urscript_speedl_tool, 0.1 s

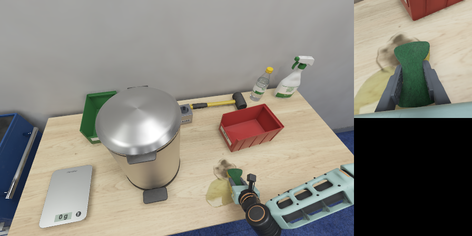R 249 735 231, -2 66 75, 100 0 4, 33. Camera 749, 0 80 60, 100 0 0

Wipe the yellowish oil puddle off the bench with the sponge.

speedl(in_tool([0.000, 0.000, 0.000, 0.00, 0.00, 0.00]), a=5)
rq_move(157)
